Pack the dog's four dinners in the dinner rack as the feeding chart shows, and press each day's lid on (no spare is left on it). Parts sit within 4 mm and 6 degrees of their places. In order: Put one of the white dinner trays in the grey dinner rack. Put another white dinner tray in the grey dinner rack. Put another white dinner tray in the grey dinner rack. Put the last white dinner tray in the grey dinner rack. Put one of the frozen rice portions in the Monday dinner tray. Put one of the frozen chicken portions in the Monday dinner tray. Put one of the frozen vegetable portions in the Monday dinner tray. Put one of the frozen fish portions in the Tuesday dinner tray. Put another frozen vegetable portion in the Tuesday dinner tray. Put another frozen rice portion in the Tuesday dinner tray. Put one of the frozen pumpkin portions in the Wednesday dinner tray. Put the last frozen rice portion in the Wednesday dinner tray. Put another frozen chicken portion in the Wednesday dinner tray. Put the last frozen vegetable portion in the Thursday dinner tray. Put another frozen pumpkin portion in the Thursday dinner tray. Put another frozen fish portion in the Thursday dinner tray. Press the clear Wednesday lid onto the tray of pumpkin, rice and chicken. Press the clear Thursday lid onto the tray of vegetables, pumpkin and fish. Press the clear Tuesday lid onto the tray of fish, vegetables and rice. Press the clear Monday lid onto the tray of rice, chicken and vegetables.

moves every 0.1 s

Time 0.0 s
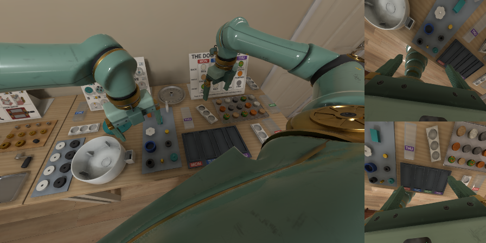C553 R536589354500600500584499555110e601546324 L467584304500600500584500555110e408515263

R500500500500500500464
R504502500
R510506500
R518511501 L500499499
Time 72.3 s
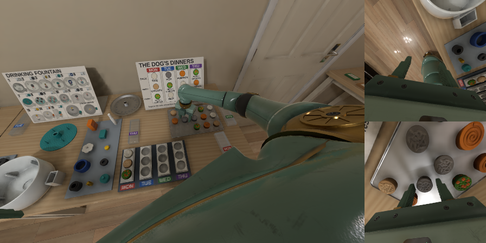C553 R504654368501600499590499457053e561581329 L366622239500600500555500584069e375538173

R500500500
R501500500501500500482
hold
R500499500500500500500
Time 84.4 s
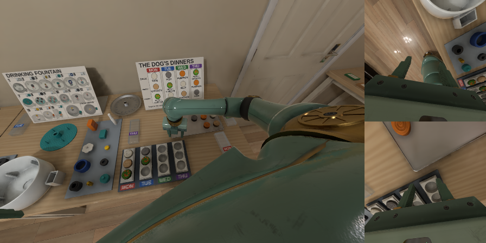C553 R494642333500600499600500491054e564583327 L366622239500600500555500584069e375538173

R546500536500508499500
R546501535500508500500
R546501534500508500500
R546501533500508499500
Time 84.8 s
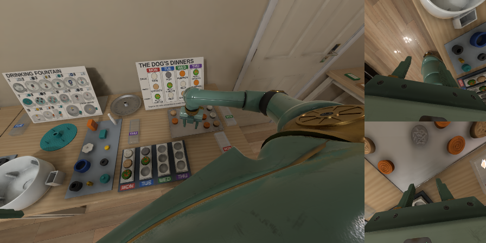C553 R511642346500600498598499481054e579576326 L366622239500600500555500584069e375538173

R545500533501508499500
R544500534501509500500
R543500534500509500500
R543501534500508500500
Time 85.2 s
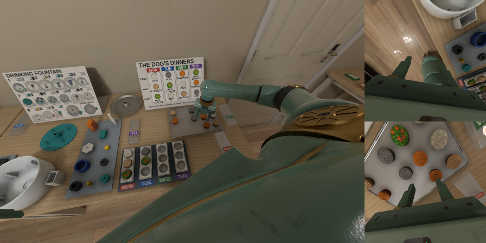C553 R530643361500600499595499469054e589570325 L366622239500600500555500584069e375538173

R542503533500508500500
R540505531501508500500
R533507526501506500500
R526508519500504499500
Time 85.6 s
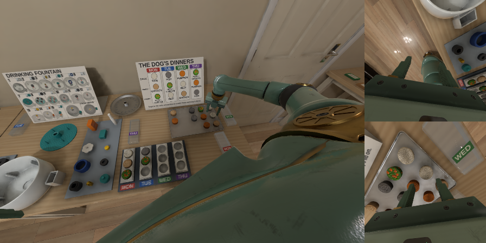C553 R547645375500600498591499458054e592567324 L366622239500600500555500584069e375538173

R514507510500503499500
R505506504
R501503501501500500500
R500501500
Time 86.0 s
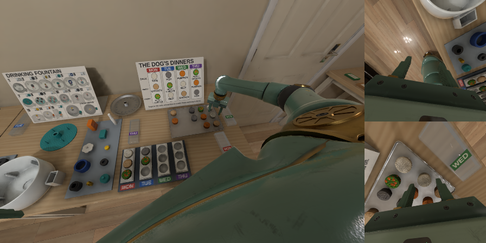C553 R550647377501600499590499456054e592568324 L366622239500600500555500584069e375538173

hold
hold
R499507499
R499514499
R499515499
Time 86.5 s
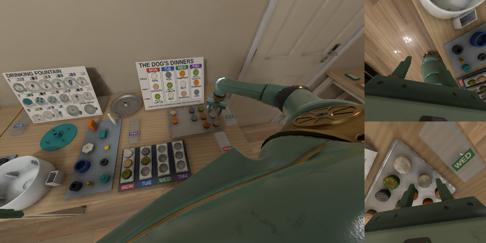C553 R550650377500600499590499457054e591570324 L366622239500600500555500584069e375538173

R500512499
R500508499
R501504500
hold
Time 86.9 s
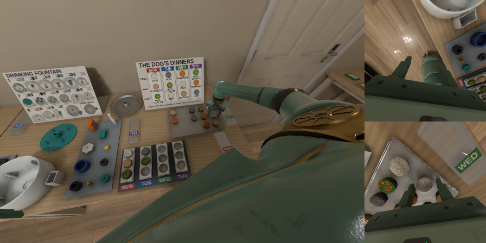C553 R550654377501600499590499456054e589572323 L366622239500600500555500584069e375538173

R500500500
R500500499501500500482
hold
hold
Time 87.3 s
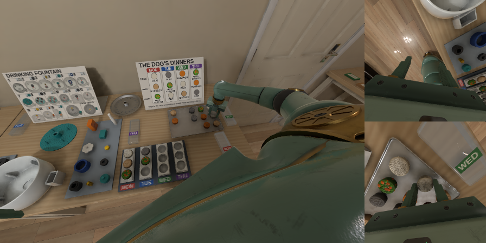C553 R550655377500600500590499457039e590572323 L366622239500600500555500584069e375538173

R500500500
R500498500
R500492500
R499484499
R492476493500498500500
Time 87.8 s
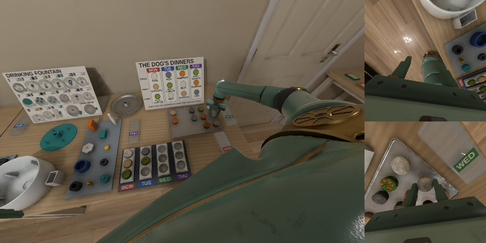C553 R550651377501600500590499457039e591570323 L366622239500600500555500584069e375538173

R483473485499496500500
R472479476499494500500
R463488468499493500500
R459494463499493500500
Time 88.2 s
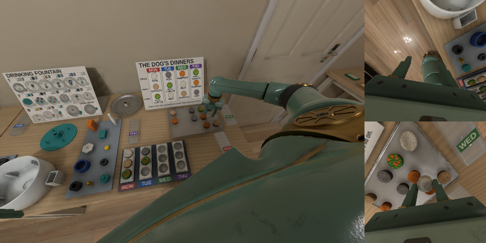C553 R539643367501600500593499464039e592568324 L366622239500600500555500584069e375538173

R459497462500493500500
R459499462500492500500
R460499462499492500500
R460499461499492501500
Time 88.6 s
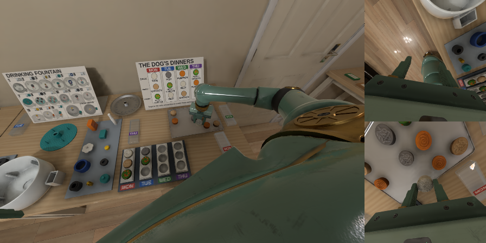C553 R521642351501600500597499475039e587572325 L366622239500600500555500584069e375538173

R460500461500492501500
R461501462500493500500
R462502462499493500500
R461500462499492500500
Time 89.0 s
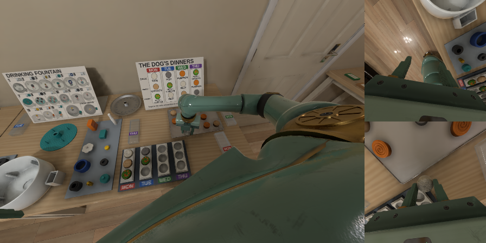C553 R504642334501600499599499486039e576579326 L366622239500600500555500584069e375538173

R461498463500492500500
R460498463500492500500e462518498
R459499462500492501500
R460499460499493501500
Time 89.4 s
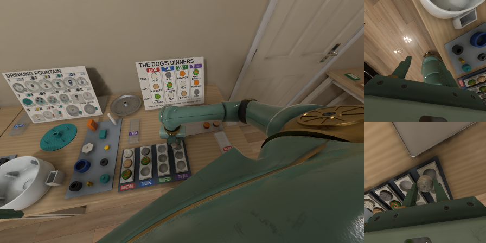C553 R487642318501600500600499498039e559586325 L366622239500600500555500584069e375538173

R461499460499493500500
R461499461500492500500
R461500463500492501500
R464501464500493501500
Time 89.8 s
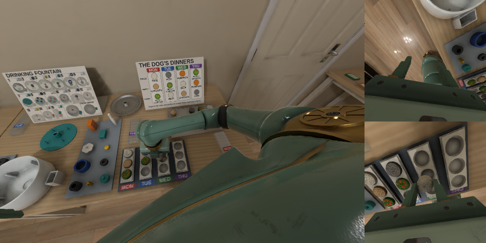C553 R470642301501600499600499509039e540590322 L366622239500600500555500584069e375538173

R466501467500493501500e461507482
R471503473500494501500e468507481
R478506480500496500500
R487506489
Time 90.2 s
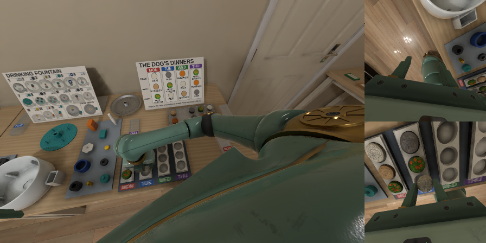C553 R458644289501600499599499517039e526593315 L366622239500600500555500584069e375538173

R495505496
R499503499
hold
hold
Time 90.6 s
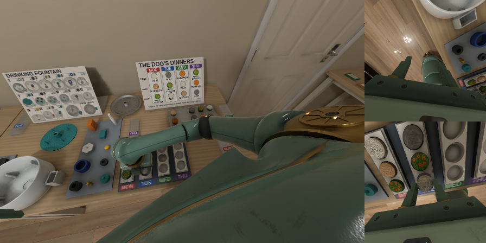C553 R456645288501600499598499517039e524593313 L366622239500600500555500584069e375538173

R500503500
R499508499
R500511499
R500513499
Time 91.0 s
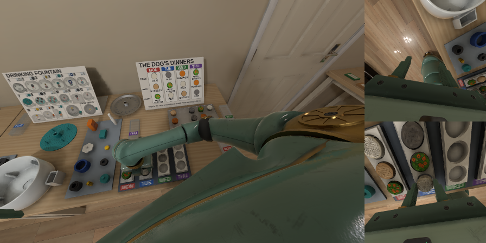C553 R456648288501600499598499517039e524594312 L366622239500600500555500584069e375538173

R500511500
R500508500500500500514
R500504500500500500512
hold
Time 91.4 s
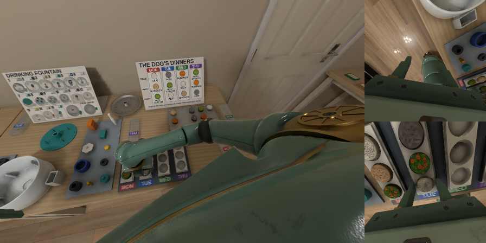C553 R456652288501600499598499517051e525596310 L366622239500600500555500584069e375538173

hold
R501499500
R501492501
R502484503500500500505
R506480514
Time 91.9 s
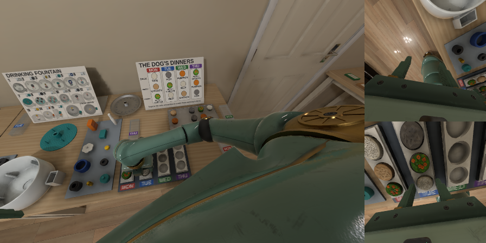C553 R456649288501600499598499517051e525595312 L366622239500600500555500584069e375538173

R511479527
R516485538499500500497
R520492546
R521497550500500500500
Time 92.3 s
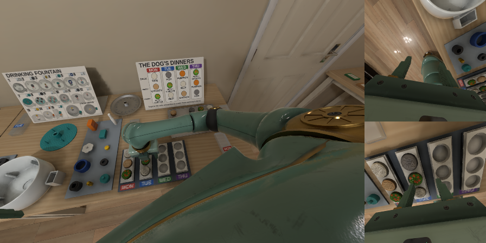C553 R463642304501600499598500517053e533590320 L366622239500600500555500584069e375538173

R521499551
R521500551e524494510
R521500550
R522502549
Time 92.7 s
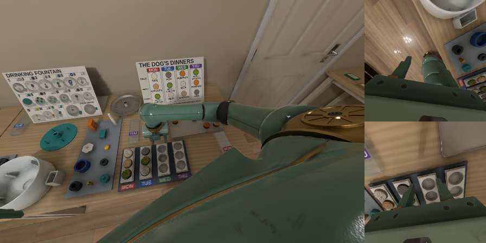C553 R471642325501600498598500518053e544587326 L366622239500600500555500584069e375538173

R522502549
R523501549
R522499549501500500500
R521500548
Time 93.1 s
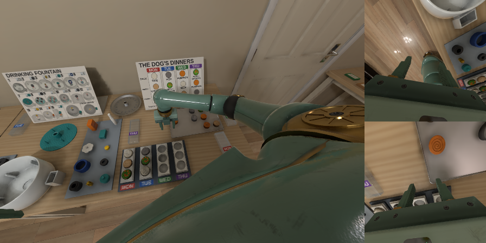C553 R479643344501600498598500518053e550583329 L366622239500600500555500584069e375538173

R519503545
R517506538
R512508528
R507508516
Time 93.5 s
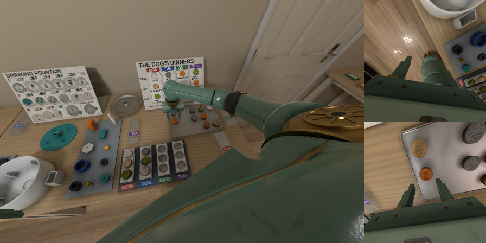C553 R488645363501600499598500518053e551581330 L366622239500600500555500584069e375538173

R503507507
hold
R500502500
hold
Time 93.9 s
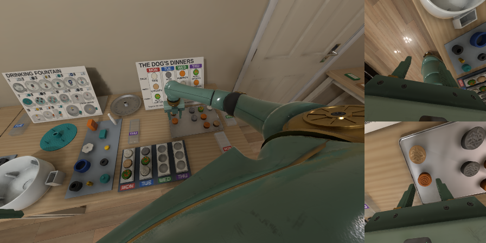C553 R488647365501600499598500518053e550581330 L366622239500600500555500584069e375538173

hold
R500506499
R500512499501499500500
R500514499
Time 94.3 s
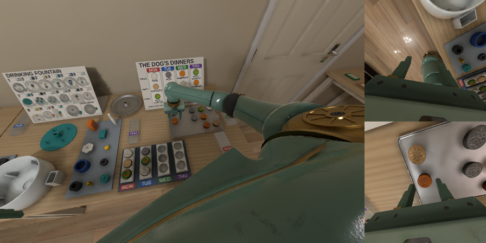C553 R488650365501600499598499518053e549582329 L366622239500600500555500584069e375538173

R501513500
R500509500
R501505500
hold
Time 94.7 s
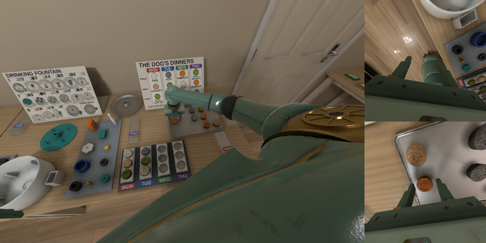C553 R488654365501600500598499518053e548584328 L366622239500600500555500584069e375538173

hold
R500499500500500500482
hold
hold
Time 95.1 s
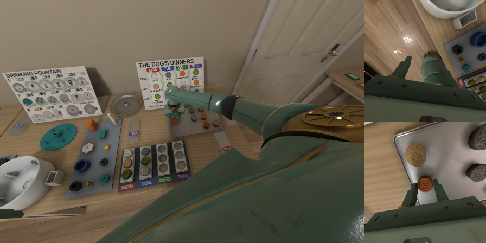C553 R488654365501600500598499518040e548584328 L366622239500600500555500584069e375538173

hold
R500498499
R500491499
R500483498
R497475489
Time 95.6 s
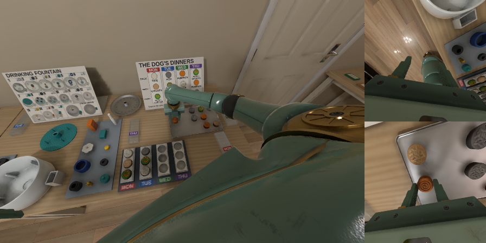C553 R488652365501600500598499518040e550583329 L366622239500600500555500584069e375538173

R493472476
R489477463
R485486452
R483494446
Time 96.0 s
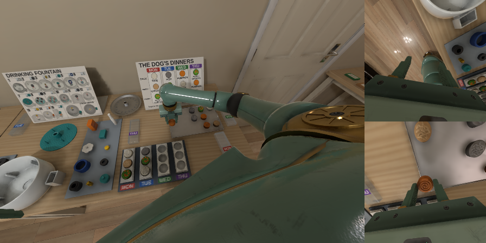C553 R484641350500600501598499518040e553582329 L366622239500600500555500584069e375538173

R482498445
R481501445
R481503447499500500500
R484505455
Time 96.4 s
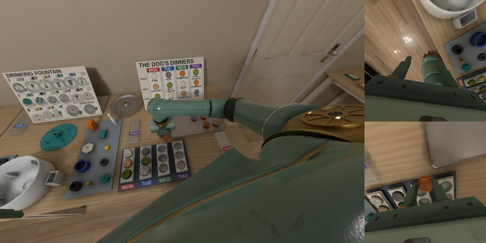C553 R477641330501600500598499518040e548586327 L366622239500600500555500584069e375538173

R488507465499501500500
R493508478
R497507489
R500505496
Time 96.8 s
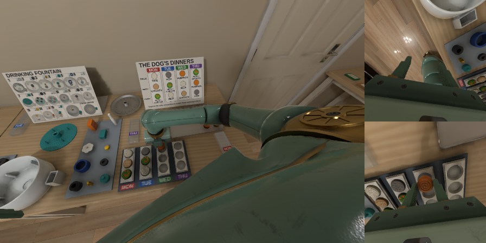C553 R473644317501600499598499517040e545589324 L366622239500600500555500584069e375538173

hold
hold
R500499500
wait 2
R500503500
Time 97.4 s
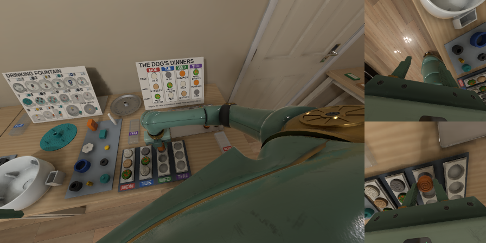C553 R472645317501600499598500517040e545589324 L366622239500600500555500584069e375538173

R501507499
R501511499
R501513499e501508492
R501511500
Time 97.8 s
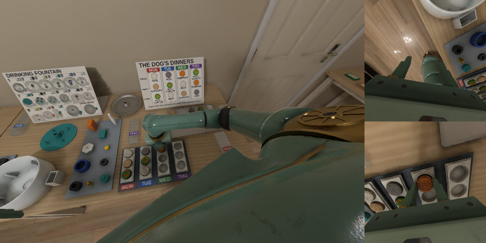C553 R473650316501600499598499517040e545591322 L366622239500600500555500584069e375538173

R501508501500500500515
R500504501500500500512
hold
hold
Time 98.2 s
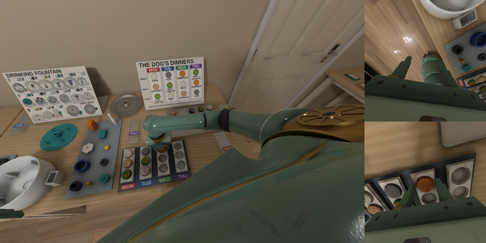C553 R473652317501600499598499518052e545592321 L366622239500600500555500584069e375538173

R501498500
R501492501
R503485503
R511480511500498500504
